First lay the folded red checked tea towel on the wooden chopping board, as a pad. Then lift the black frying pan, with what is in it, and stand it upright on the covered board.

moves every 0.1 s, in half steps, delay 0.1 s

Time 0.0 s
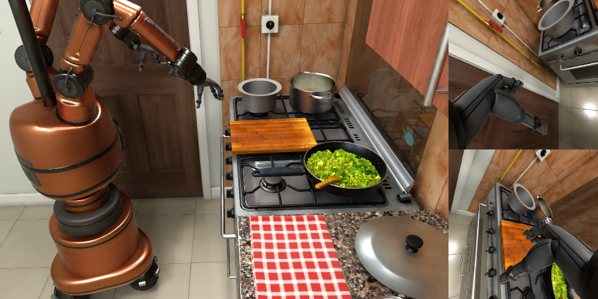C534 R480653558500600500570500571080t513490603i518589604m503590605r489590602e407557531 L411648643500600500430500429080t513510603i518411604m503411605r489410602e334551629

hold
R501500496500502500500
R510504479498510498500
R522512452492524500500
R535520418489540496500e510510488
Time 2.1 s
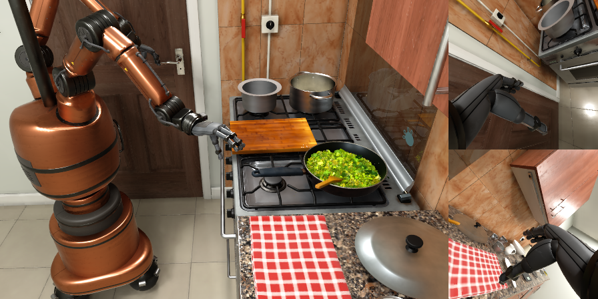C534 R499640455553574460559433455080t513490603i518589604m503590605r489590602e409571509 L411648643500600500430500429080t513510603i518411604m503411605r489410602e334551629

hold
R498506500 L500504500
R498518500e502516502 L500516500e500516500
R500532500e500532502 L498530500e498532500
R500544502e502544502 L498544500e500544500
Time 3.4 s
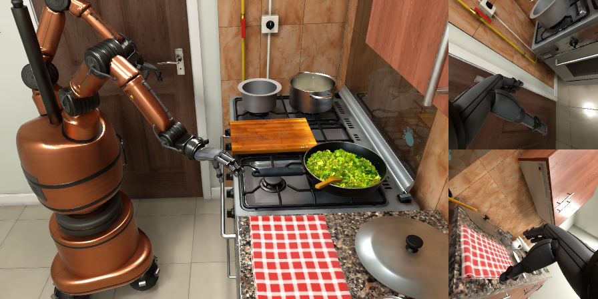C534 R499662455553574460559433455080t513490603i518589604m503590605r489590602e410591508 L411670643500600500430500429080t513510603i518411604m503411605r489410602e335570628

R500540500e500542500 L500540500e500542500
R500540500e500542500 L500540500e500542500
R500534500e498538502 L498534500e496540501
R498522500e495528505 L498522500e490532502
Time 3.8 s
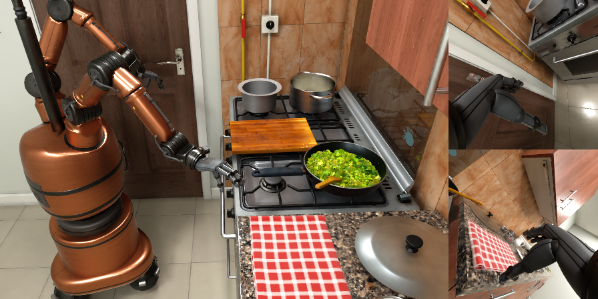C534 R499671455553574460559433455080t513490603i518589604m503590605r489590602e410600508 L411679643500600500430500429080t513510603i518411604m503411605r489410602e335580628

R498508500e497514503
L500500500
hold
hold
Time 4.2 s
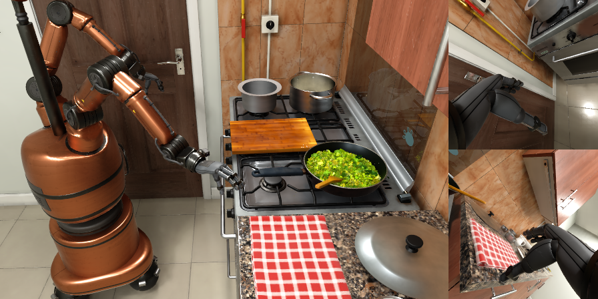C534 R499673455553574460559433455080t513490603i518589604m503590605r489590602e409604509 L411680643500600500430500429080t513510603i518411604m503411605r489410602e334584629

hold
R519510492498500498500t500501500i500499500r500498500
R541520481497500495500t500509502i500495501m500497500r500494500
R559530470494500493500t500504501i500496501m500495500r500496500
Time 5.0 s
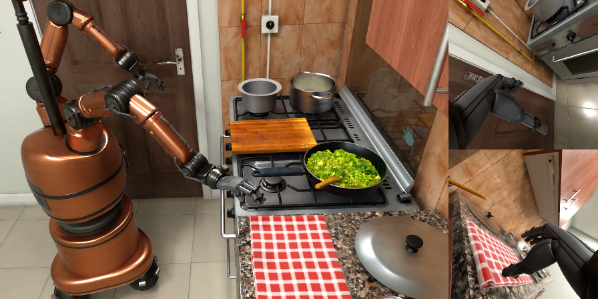C534 R517682446559568456554427459069t513499605i518580605m503581605r490582602e419621504 L411681643500600500430500429080t513510603i518411604m503411605r489410602e334584629

R548538475495502495500t500503500i500496500r500495500
R529538485497502497500t500502500i500498500m500499500
R515536493t500514500i500491500m500497500
R507532496t500504500i500497500m500498500r500494500
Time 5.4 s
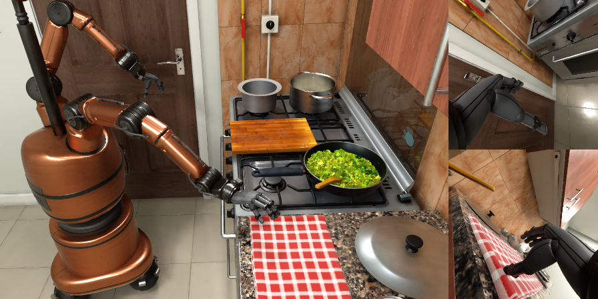C534 R526690441560565454551424460062t513502605i518576605m503577605r490577602e426640502 L411681643500600500430500429080t513510603i518411604m503411605r489410602e334584629

R506526499t501515499i500490500m500493499r500494500
R502516500t500492499i500504500m500499500r500501500
Rt500487499m500501500r500503500
Rt499482500
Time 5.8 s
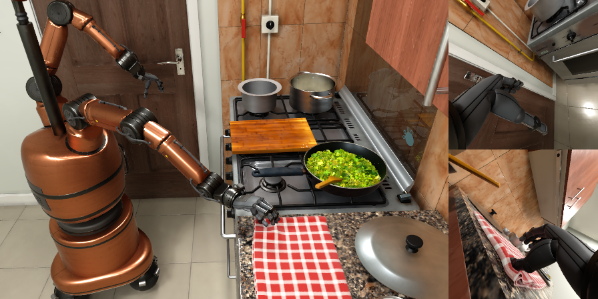C534 R527694441561564453551423461044t513515604i518571606m503573605r490574602e427645502 L411681643500600500430500429080t513510603i518411604m503411605r489410602e334584629

R500510500t499482499
Rt499481499
Rt499480498
Rt499479498
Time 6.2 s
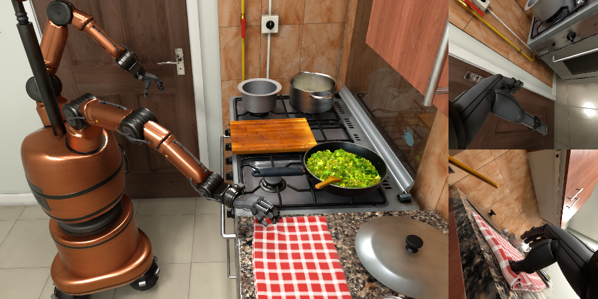C534 R527693441561564453550423461052t513511604i518576605m503575605r490576602e427645502 L411681643500600500430500429080t513510603i518411604m503411605r489410602e334584629

R490516500t499478497
R478518501500498502500t499478497
R461518500t499477496
R449518499t498476496
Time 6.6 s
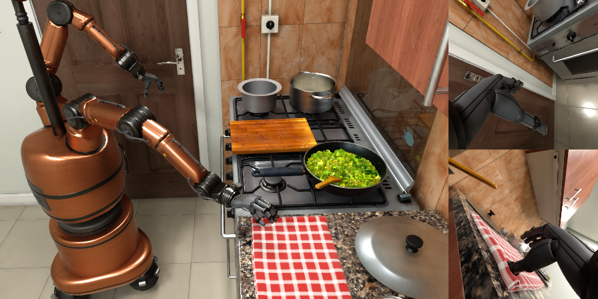C534 R524692441562563453550422462054t515508605i518576605m503575605r490576602e426643502 L410681644500600500430500429080t513510603i518411604m503411605r489410602e334584629

R442520499t497477495e473464481
R442520499t495478495
R448520497
R456516497t494480495
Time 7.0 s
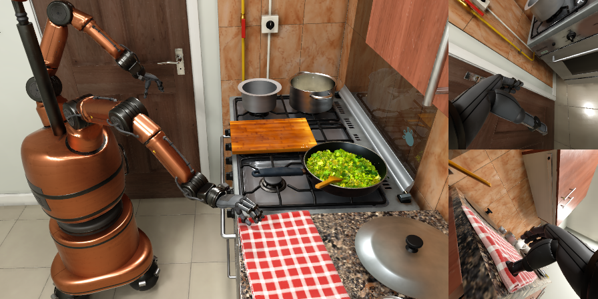C534 R513692441562563453550422461056t516507604i518576605m503575605r490576602e421635499 L410681644500600500430500429080t513510603i518411604m503411605r489410602e334584629

R469508499t494483496
R478496501t495489498i500499500
R475484508498502500500t498500501i500497500m500498500r500495500
R467476518495504495500t500501501i500498500r500498500
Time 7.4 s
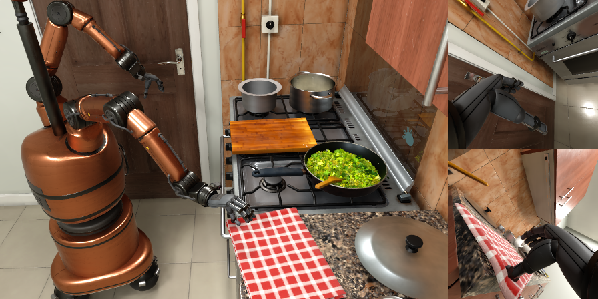C534 R508691441561564454551423461062t512500603i518575605m503575605r490576602e418629498 L411681643500600500430500429080t513510603i518411604m503411605r489410602e334584629

R452478531492508490500t501507502i500498500r500495500
R438490543489510486500t501517500i500492500m500495500r500496500
R435500547487510487500t500503500i500499500m500499500r500498500
R438508545487508487500t500510500i500494500m500496500r500496500
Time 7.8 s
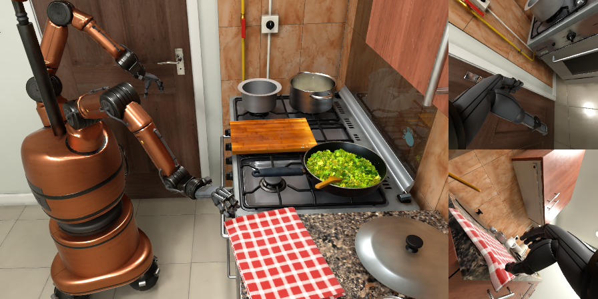C534 R497688448563556446542417464048t513510605i518570605m503572605r490570602e416622500 L411681643500600500430500429080t513510603i518411604m503411605r489410602e334584629

R449520538489506488500t500496500i500502500m500499500r500501500e502514491
R463534527494506491500i500501500m500499500
R480548513
R493558504
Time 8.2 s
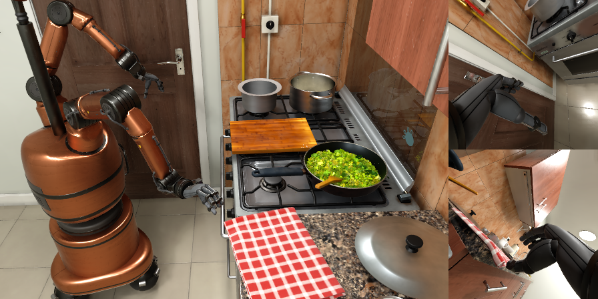C534 R487693455564547440534412467048t513509605i518570606m504570605r490570602e417624499 L411681643500600500430500429080t513510603i518411604m503411605r489410602e334584629

R498554500
R498544500
R498524500
R498508500
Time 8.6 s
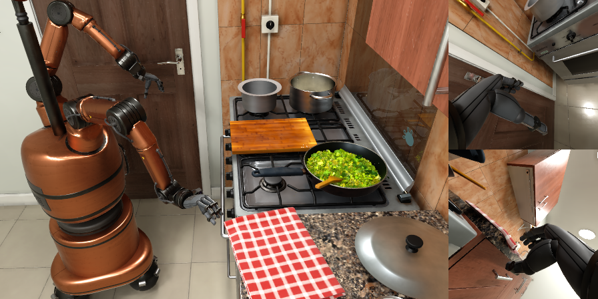C534 R487703455564547440534412467050t513508605i518571606m504570605r490571602e420634497 L411681643500600500430500429080t513510603i518411604m503411605r489410602e334584629

R500500500
hold
hold
R507500496498500498500
R516502490495502497500
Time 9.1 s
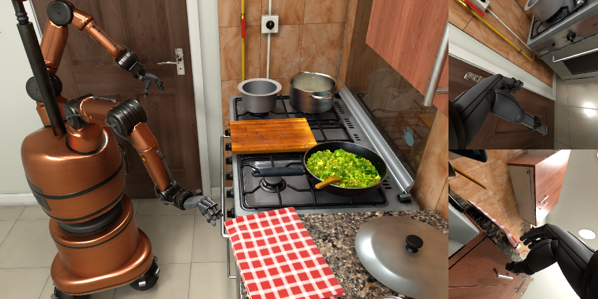C534 R487704455564547439534412468050t513508605i518571606m504570605r490571602e420635497 L411681643500600500430500429080t513510603i518411604m503411605r489410602e334584629

R523504483495502495500
R528504477497502495500
R529502475497502497500
R530500477
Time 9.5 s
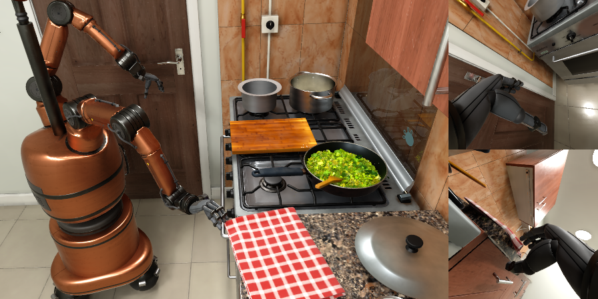C534 R492704451565543437531410470050t513508605i518571606m504570605r490571602e422640497 L411681643500600500430500429080t513510603i518411604m503411605r489410602e334584629

R524498480
R519496485
R510498492
R503500497
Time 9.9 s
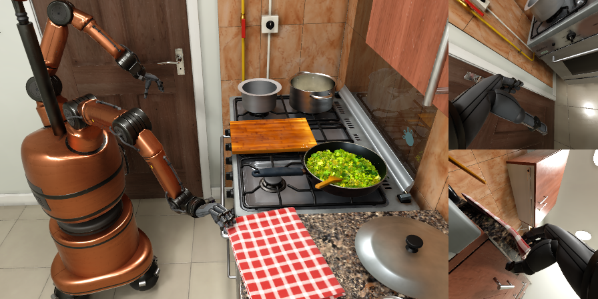C534 R497704447565542437530409471050t513508605i518571606m504570605r490571602e423643498 L411681643500600500430500429080t513510603i518411604m503411605r489410602e334584629

hold
Rt500503500i500497500m500497500r500496500
Rt500505500i500495500m500495500r500495500
Rr500495500
Rt500505500i500495500m500495500r500495500
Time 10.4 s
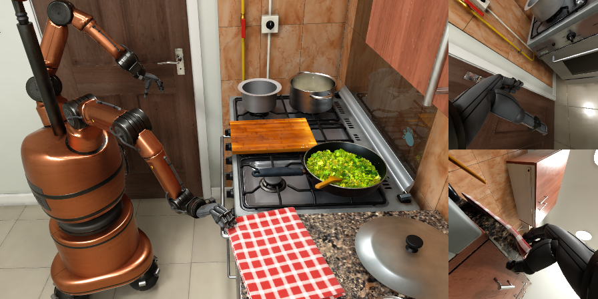C534 R497704447565542437531409470046t513510605i518568606m504568605r490568602e423643498 L411681643500600500430500429080t513510603i518411604m503411605r489410602e334584629

Rt500504500i500495500m500495500r500495500
Rt500504500i500494500m500495500r500495500
Rt500504500i500494500m500495500r500495500
Rt500504500i500494500m500495500r500495500
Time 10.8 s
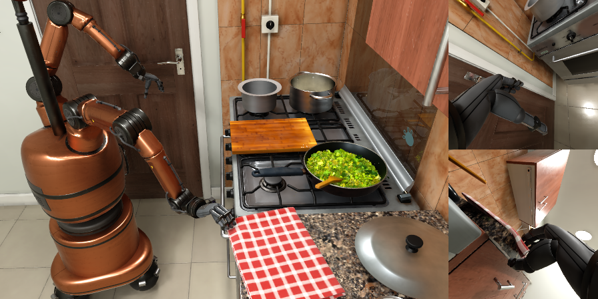C534 R497704447565542437530409470033t513515605i518562606m504561605r490562602e423643498 L411681643500600500430500429080t513510603i518411604m503411605r489410602e334584629

Rt500504500i500494500m500495500r500495500
Rt500505500i500494500m500495500r500495500
Rt500505500i500493500m500495500r500495500
Rt500505500i500493500m500495500r500495500
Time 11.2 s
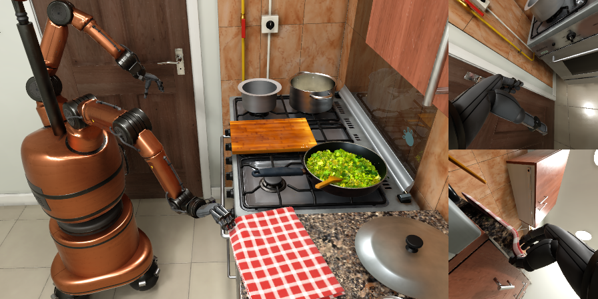C534 R497704447565542437530409471023t513520605i517556606m504556605r490556602e423643498 L411681643500600500430500429080t513510603i518411604m503411605r489410602e334584629

Rt500505500i500492499m500495500r500495500
Rt499505500i500492499m500495500r500495500
Rt499505500i500492499m500495500r500495500
Rt500506500m500495500r500495500
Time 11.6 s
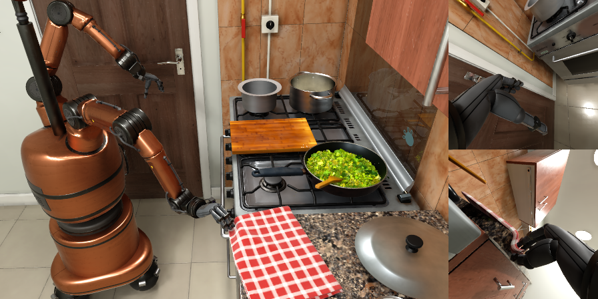C534 R497704447565542437530409470011t513525605i518549606m504550605r490550602e423643498 L411681643500600500430500429080t513510603i518411604m503411605r489410602e334584629

Rt500506500i500493500m500495500r500495500
Rt500507500i500493499m500495500r500495500
Rt500508499m500494499r500494500
Rt500509499i500493498m500494499r500494500
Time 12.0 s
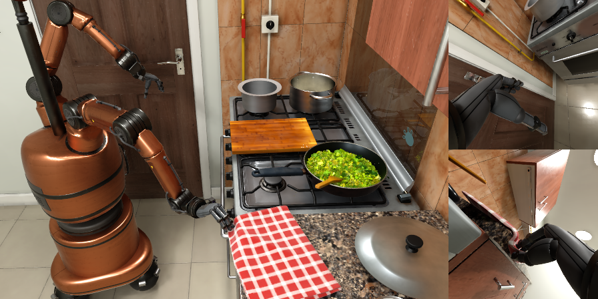C534 R497704447565542437530409470004t513528606i518544606m504545606r490544603e423643498 L411681643500600500430500429080t513510603i518411604m503411605r489410602e334584629

Rt500505499m500493499
Rt501516495i499491497m500495498
Rt503530487i497484493m501491495
Rt505542478i496478488m501488492
Rt505541477
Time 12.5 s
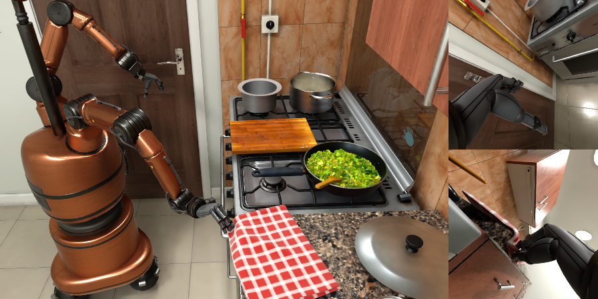C534 R497704447565542437530409470001t513528606i519543606m503543607r490539603e423643498 L411681643500600500430500429080t513510603i518411604m503411605r489410602e334584629

Ri496478488
hold
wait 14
R500490500
R500478500
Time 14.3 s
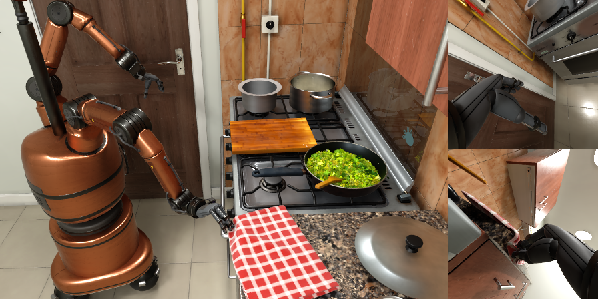C534 R497704447565542437530409470001t513530606i518543606m505544607r490539602e423643498 L411681643500600500430500429080t513510603i518411604m503411605r489410602e334584629

R502462500
R503448497e488458501
R509436496e486454501
R513430493
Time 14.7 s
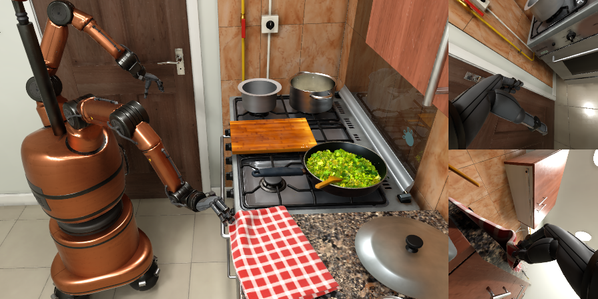C534 R498695447565542437530409470001t513530606i518543606m505544607r490539602e421637498 L411681643500600500430500429080t513510603i518411604m503411605r489410602e334584629

R515424493
R515424493
R513434495
R511448495
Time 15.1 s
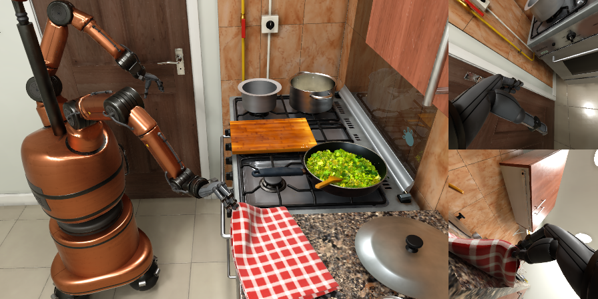C534 R501680445565542437530409470001t513530606i518543606m505544607r490539602e419626500 L411681643500600500430500429080t513510603i518411604m503411605r489410602e334584629

R507468496
hold
hold
hold
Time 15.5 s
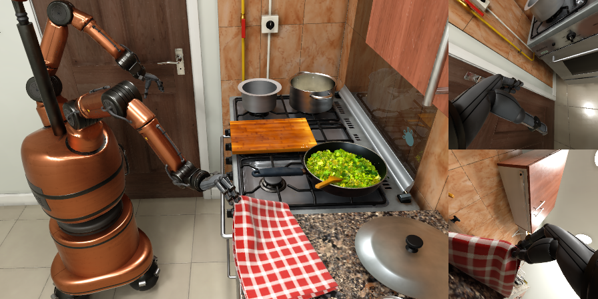C534 R502674444565543437530409470001t513530606i518543606m505544607r490539602e418622502 L411681643500600500430500429080t513510603i518411604m503411605r489410602e334584629

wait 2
R497474503500496500500
R493446506500492500500
R487420507500490500500
R486406509500488500500
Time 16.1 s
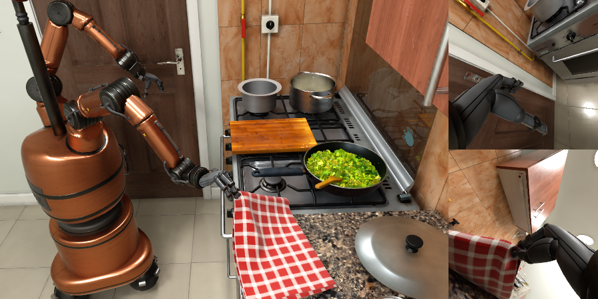C534 R502669445566542438531409471001t513530606i518543606m505544607r490539602e416617503 L411681643500600500430500429080t513510603i518411604m503411605r489410602e334584629

R486400509500486500500
R488396509500484500500
R486396509500484502500
R486396509502486502500
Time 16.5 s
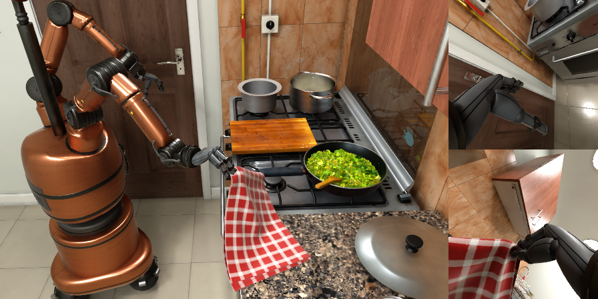C534 R499648447572542445534409475001t513530606i518543606m505544607r490539602e407603508 L411681643500600500430500429080t513510603i518411604m503411605r489410602e334584629

R486396509502486500500
R488394509500484500500
R488396509500484500500
R486396511500486500500
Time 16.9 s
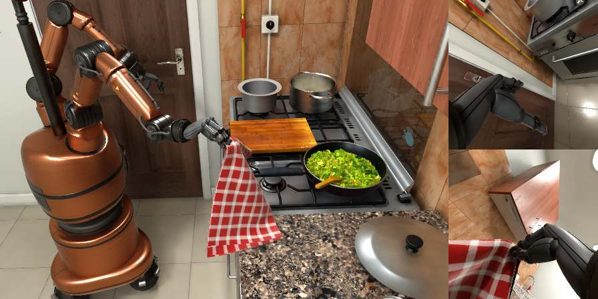C534 R497626449577543454537410478001t513530606i518543606m505544607r490539602e398592515 L411681643500600500430500429080t513510603i518411604m503411605r489410602e334584629

R486402520500482500500
R484412530500478500500
R482430547500474500500
R482442566500468500500
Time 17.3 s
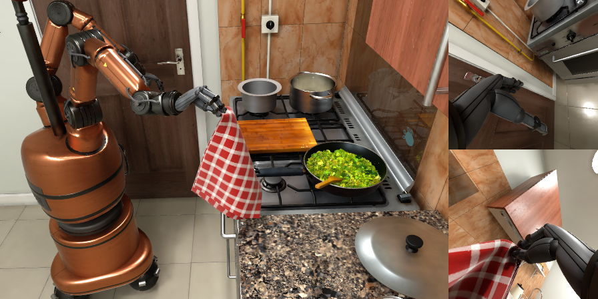C534 R494606454583544465540410483001t513530606i518543606m505544607r490539602e392586522 L411681643500600500430500429080t513510603i518411604m503411605r489410602e334584629

R480452576500464500500
R479456582500462500500
R480458584500460500500
R482460586500460500500
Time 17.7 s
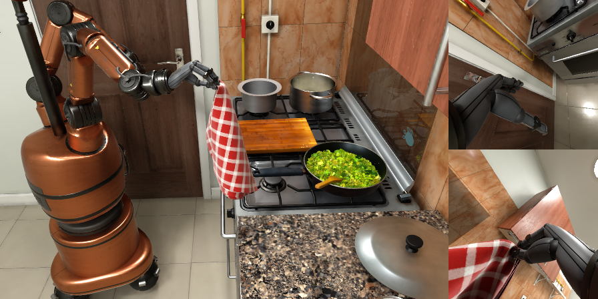C534 R490595470589544486543410494001t514530606i518543606m505544607r490539602e386581529 L411681643500600500430500429080t513510603i518411604m503411605r489410602e334584629

R484464585500460500500
R486470583500460500500e496494519
R489482580500460500500
R493494579500462500500
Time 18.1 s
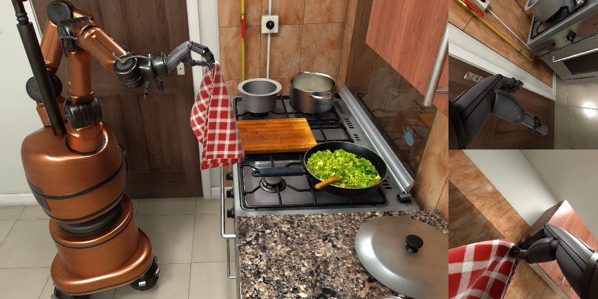C534 R487587490589544512544410507001t514530606i518543606m505544607r490539602e383579533 L411681643500600500430500429080t513510603i518411604m503411605r489410602e334584629

R496498581500462500500
R495502579498460500500
R497504579498460500500
R499504578500462502500
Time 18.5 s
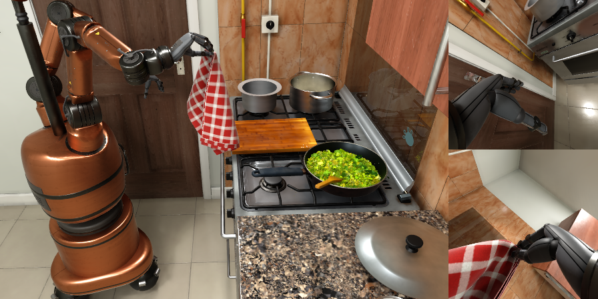C534 R485587508582545537540411519001t514530606i518543606m505544606r490539602e384579534 L411681643500600500430500429080t513510603i518411604m503411605r489410602e334584629

R499502578500462502500
R497502579498460500500
R497504580498460500500
R499504580500462502500
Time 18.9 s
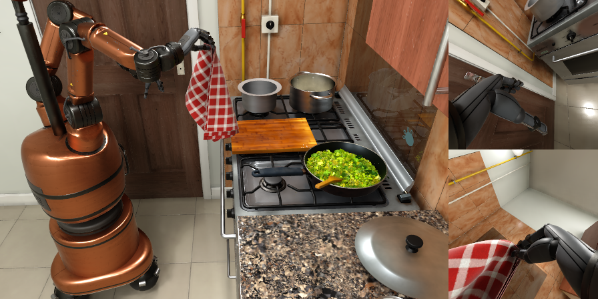C534 R485588525567546558534411531000t514530606i518543606m505544606r490539602e386580532 L411681643500600500430500429080t513510603i518411604m503411605r489410602e334584629

R499504580500462500500
R499504580498462500500
R499504580498462500500
R499504580498460502500
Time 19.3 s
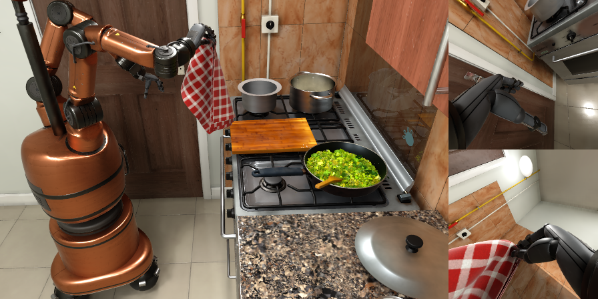C534 R484589543548547574525412540000t515530606i518543606m505543606r490539602e390583528 L411681643500600500430500429080t513510603i518411604m503411605r489410602e334584629

R500504582498462502500
R499504580500462500500
R499504578500464500500
R498504572498468500500
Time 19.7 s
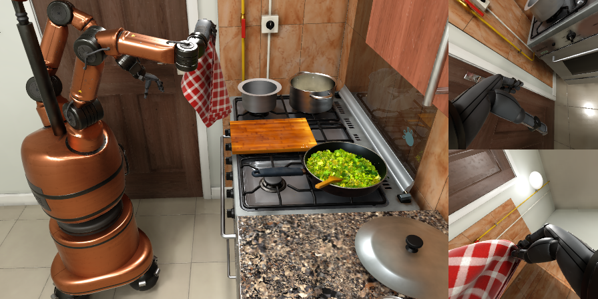C534 R483590561525548584513412546000t515530606i518543606m505543606r490539602e398587525 L411681643500600500430500429080t513510603i518411604m503411605r489410602e334584629

R498504564498472500500
R497506558498474500500
R496506556498476500500
R497506552500476500500
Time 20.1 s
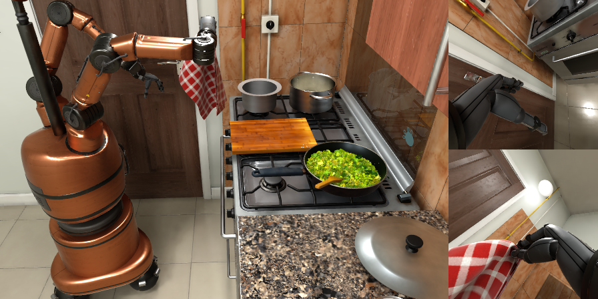C534 R483591574507549587504413549000t515530606i518543606m505543606r490539602e408593525 L411681643500600500430500429080t513510603i518411604m503411605r489410602e334584629

R497504544500480500500
R497504533500486500500
R498500519500492500500
hold
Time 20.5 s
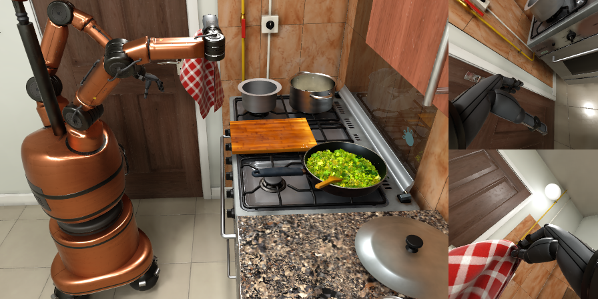C534 R482593584493550586496413550000t515530606i518543606m505543606r490539602e415598527 L411681643500600500430500429080t513510603i518411604m503411605r489410602e334584629

hold
hold
hold
hold
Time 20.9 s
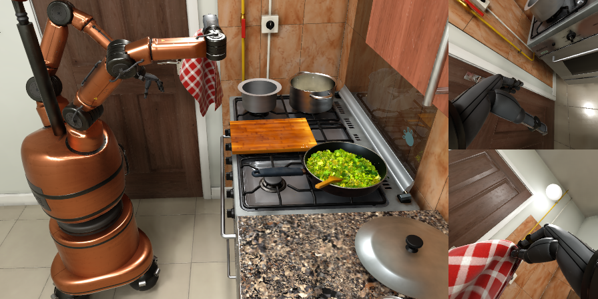C534 R482593586491550586495413550000t515530606i518543606m505543606r490539602e416599528 L411681643500600500430500429080t513510603i518411604m503411605r489410602e334584629

hold
hold
hold
hold
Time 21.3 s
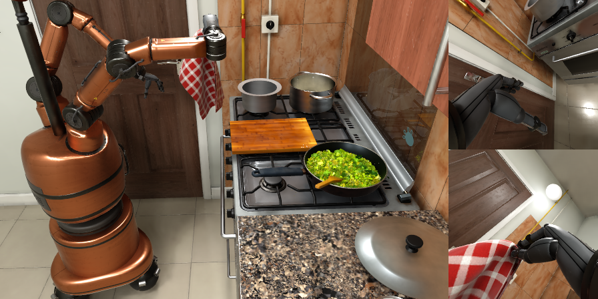C534 R482593586491550586495413550000t515530606i518543606m505543606r490539602e416599528 L411681643500600500430500429080t513510603i518411604m503411605r489410602e334584629

hold
hold
hold
hold
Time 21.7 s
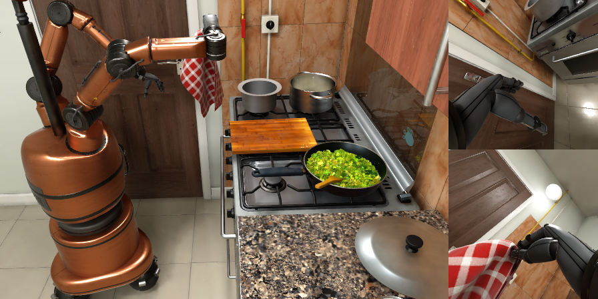C534 R482593586491550586495413550000t515530606i518543606m505543606r490539602e416599528 L411681643500600500430500429080t513510603i518411604m503411605r489410602e334584629

hold
hold
hold
hold
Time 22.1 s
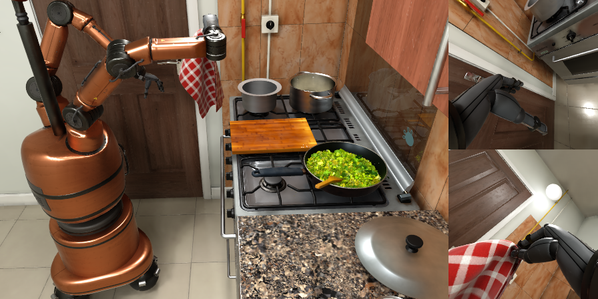C534 R482593586491550586495413550000t515530606i518543606m505543606r490539602e416599528 L411681643500600500430500429080t513510603i518411604m503411605r489410602e334584629

hold
hold
hold
hold
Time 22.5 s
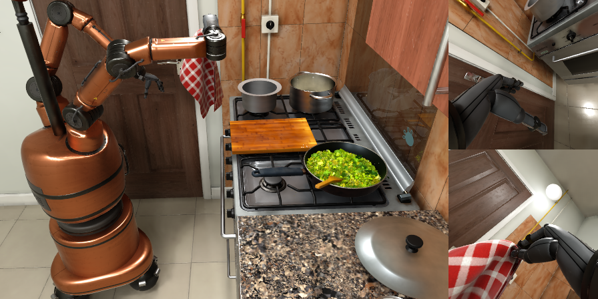C534 R482593586491550586495413550000t515530606i518543606m505543606r490539602e416599528 L411681643500600500430500429080t513510603i518411604m503411605r489410602e334584629

hold
hold
hold
hold
